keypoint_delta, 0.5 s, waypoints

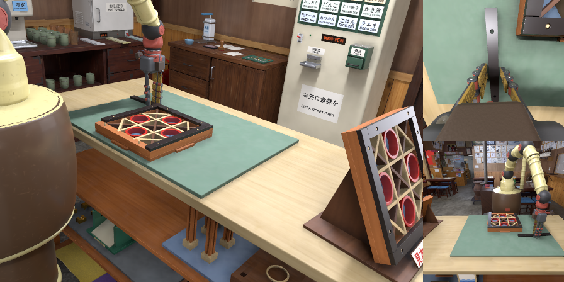R -200 473 1370, 1 100 -1, -59 0 -81, 34. Base. Camera 507, 4 42 91, 100 -8 0

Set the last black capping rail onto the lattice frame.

R499501500491500485513500515
